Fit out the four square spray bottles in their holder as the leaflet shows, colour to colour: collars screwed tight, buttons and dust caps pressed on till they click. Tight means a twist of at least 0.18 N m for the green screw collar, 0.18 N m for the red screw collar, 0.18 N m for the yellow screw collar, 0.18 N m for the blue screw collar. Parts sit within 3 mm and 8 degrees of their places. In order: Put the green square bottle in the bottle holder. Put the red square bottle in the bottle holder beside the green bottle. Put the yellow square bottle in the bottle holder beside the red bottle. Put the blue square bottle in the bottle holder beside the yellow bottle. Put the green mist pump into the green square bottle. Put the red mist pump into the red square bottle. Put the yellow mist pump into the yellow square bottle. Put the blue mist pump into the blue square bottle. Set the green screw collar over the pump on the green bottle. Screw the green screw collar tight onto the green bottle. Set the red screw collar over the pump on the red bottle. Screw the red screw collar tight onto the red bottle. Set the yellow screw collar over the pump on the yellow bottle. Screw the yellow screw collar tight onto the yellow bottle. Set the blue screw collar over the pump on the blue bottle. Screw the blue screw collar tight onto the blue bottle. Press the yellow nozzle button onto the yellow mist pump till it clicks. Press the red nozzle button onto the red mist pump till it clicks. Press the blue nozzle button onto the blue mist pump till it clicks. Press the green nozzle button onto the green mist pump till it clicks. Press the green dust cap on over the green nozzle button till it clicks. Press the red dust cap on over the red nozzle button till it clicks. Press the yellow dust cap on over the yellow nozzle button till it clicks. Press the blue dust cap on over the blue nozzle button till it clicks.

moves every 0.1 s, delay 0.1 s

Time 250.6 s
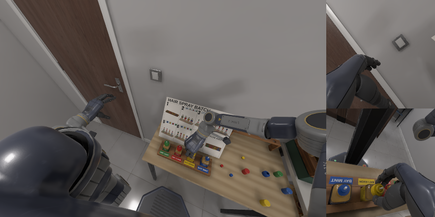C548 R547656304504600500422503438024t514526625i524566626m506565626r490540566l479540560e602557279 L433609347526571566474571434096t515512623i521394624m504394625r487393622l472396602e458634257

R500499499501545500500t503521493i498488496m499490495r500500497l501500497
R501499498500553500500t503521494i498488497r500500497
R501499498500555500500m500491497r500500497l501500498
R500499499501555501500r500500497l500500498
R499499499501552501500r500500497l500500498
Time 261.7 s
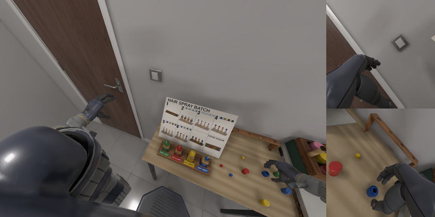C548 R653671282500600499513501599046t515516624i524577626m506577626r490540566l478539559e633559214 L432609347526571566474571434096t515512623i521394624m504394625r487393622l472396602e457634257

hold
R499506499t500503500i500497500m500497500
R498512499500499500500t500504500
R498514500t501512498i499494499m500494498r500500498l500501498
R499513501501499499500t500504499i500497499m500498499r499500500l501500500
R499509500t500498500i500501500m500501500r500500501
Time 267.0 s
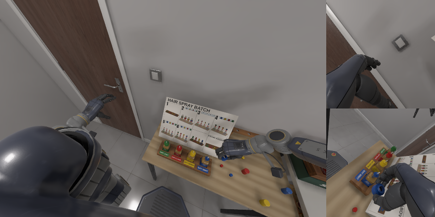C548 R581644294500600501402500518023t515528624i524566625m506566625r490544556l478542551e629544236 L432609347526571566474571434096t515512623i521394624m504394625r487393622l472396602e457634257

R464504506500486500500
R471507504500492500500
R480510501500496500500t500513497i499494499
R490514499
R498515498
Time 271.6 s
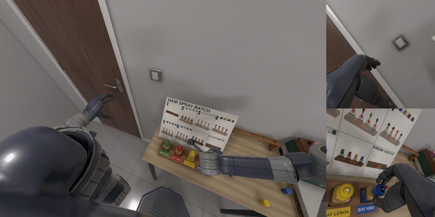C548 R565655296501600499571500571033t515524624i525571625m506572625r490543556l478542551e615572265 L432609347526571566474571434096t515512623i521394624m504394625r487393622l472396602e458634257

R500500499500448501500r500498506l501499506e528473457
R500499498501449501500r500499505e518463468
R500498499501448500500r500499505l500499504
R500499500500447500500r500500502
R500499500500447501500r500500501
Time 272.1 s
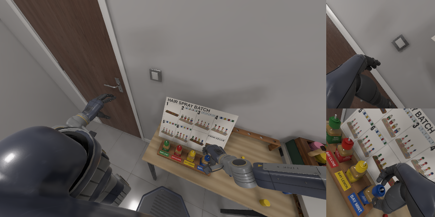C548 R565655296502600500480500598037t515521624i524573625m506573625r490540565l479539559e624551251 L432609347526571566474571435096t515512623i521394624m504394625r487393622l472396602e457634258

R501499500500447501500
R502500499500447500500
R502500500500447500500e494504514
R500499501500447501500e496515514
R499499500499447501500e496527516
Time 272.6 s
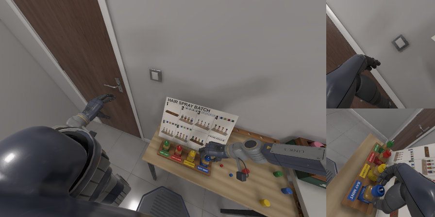C548 R565655296501600502406500534037t515521624i524573625m506573625r490540566l478539560e622544253 L432609347526571566474571434096t515512623i521394624m504394625r487393622l472396602e457634257

R500500500499448500500e493530519
R501500500500449499500e487526524
R500500500500466500500
R499500500500487500500
hold
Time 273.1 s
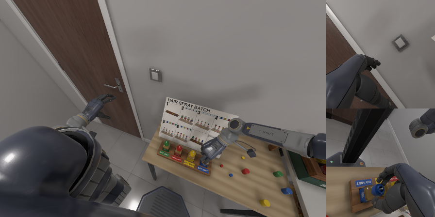C548 R566655296499600501414500448037t515521624i524573625m506573625r490540566l478539560e618556262 L432609347526571566474571434096t515512623i521394624m504394625r487393622l472396602e457634257

R499499499500500500500
hold
Rt500501500i500498500m500498500
R500500500500502500500t500510500i500490500m500490500
R500500499500504500500t500511500i500488500m500489500
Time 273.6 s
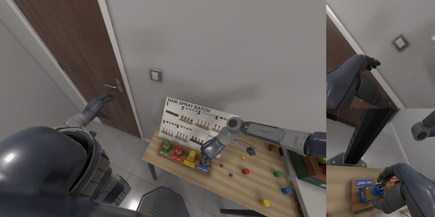C548 R565655296499600501416500446037t515521624i524573625m506572625r490540566l478539560e617556263 L432609347526571566474571434096t515512623i521394624m504394625r487393622l472396602e457634257

R500499498500504500500t500504500i500496500m500497500
R500499498500505500500t501505499i499498499m500499499r500500499l501500499
R500500499500506500500t502514496i499495498m500496498r500500497l501500497
R500500499500509500500t503520494i499491497m500492497
R500500498500525500500t502518494r500500497l501500497
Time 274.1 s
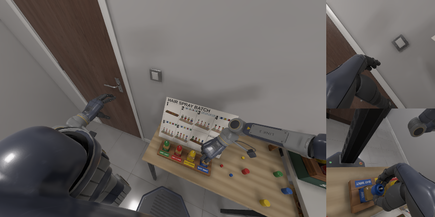C548 R566655296500600501411500454024t515528624i524566625m506566625r490540565l479539558e619555262 L432609347526571566474571434096t515512623i521394624m504394625r487393622l472396602e457634257

R499500499501543500500t502519494i498489497m499490496r500500497l501501497
R499499498501552500500t503519494i498489497
R499499499500554500500r500500497l500500498
R499499500500555500500l500500498
R498499500501555500500m500491497r500501497l500500498
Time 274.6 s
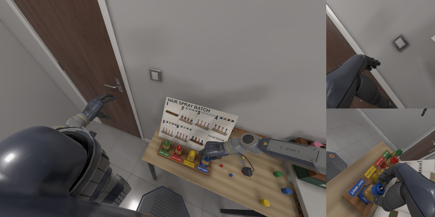C548 R565655296501600500404501529022t514529624i524565625m506565625r490540560l479540554e625550249 L432609347526571566474571435096t515512623i521394624m504394625r487393622l472396602e457634258

R497499501501554500500
R498499501501553501500e491498517
R500499501501553500500r499501499l500501499e504527503
R501500499500553499500
R500501498499554499500
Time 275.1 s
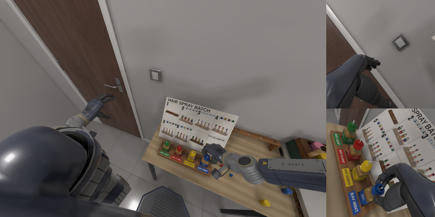C548 R565655297500600501476499597021t514529624i524566625m506565625r490541557l479540552e623547253 L433609347526571566474571434096t515512623i521394624m504394625r487393622l472396602e458634257

R499501499499554499500t504519494r500501499l500501499
R498500499500554499500e481556522
R498500500500555499500
R498500500500555499500e472545521
R498500499500554500500e471537518
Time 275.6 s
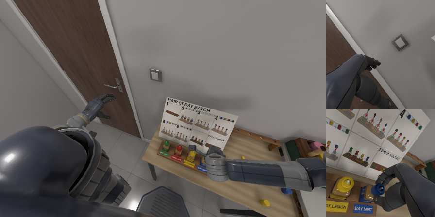C548 R565655296500600499571500570021t514529624i524566625m506565625r490542556l478542551e617576261 L433609347526571566474571434096t515512623i521394624m504394625r487393622l472396602e458634257

R498500499500538500500
R498500498499516500500
R499499499
hold
Rt504517495m500492497r500501500
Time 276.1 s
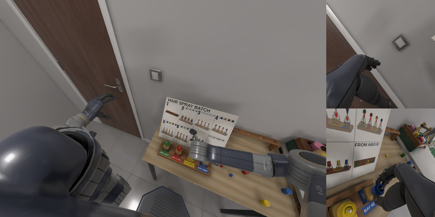C548 R565655296500600499597500522021t514529624i524566625m506565625r490542556l478542551e609587265 L432609347526571566474571434096t515512623i521394624m504394625r487393622l472396602e458634257

R499499499500502500500t502508498i499495499m500496499
R499499499500506500500t500499500i500501500m500501500r500499500
R500500499500494500500t500498500i500502500m500502500r500499500
R500500500500473500500t500498500i500503500m500503500e513479498
R500499500500458500500t500497500i500504500m500504500e519465496
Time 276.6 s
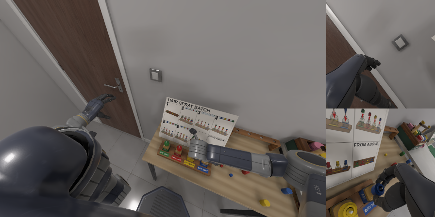C548 R565655296500600499597500524025t514527624i524567626m506566625r490542556l478542551e609587265 L433609347526571566474571434096t515512623i521394624m504394625r487393622l472396602e458634257

R501499499500451500500t500494500i500505500m500506500r500499502l500499501e523457491
R500500499500448501500m500505500r500499506l500498505e525453484
R500500499500447501500r500499506l500499504
R500500498500447501500l501498504e527464463
R501499498501447501500r500500502l501499504
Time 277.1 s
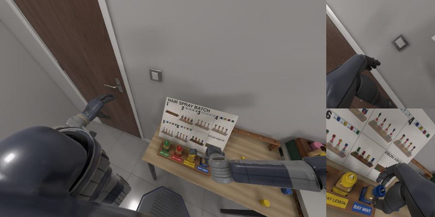C548 R565655297501600499541501591038t514521624i524573626m506573625r490541561l478540555e620565259 L432609347526571566474571434096t515512623i521394624m504394625r487393622l472396602e458634257

R501499498501447501500r500500502l501500504
R501499499501447500500r500500502
R501499500500447500500r500500502
R501499500500447501500m501500500r500500502l500500501
R500499500500447501500
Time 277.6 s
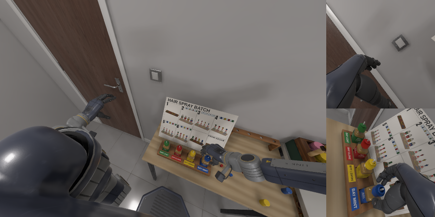C548 R565655296502600501444501583038t514520624i524573626m506574625r490540565l479539559e625546250 L432609347526571566474571434096t515512623i521394624m504394625r487393622l472396602e457634258

R501499500500447500500e492501516
R500499501500447501500e495515515
R499500500500448501500e498530513
R500500500500448500500e495532516
R501500501500448499500
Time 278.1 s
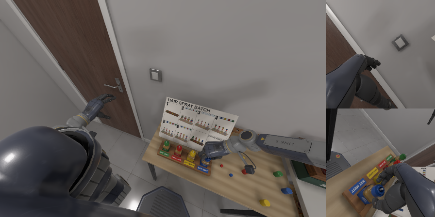C548 R565655296500600502400500496038t514520624i524573626m507574625r490540566l479539560e622549256 L432609347526571566474571434096t515512623i521394624m504394625r487393622l472396602e457634257

R500500501499463499500
R498499501499485500500
hold
hold
hold
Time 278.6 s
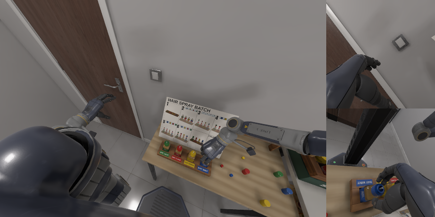C548 R566655296499600501416500446038t514520624i524573626m507574625r490540566l479539560e617555264 L433609346526571566474571434096t515512623i521394624m504394625r487393622l472396602e458634257

R500500499
hold
R500501499
hold
hold
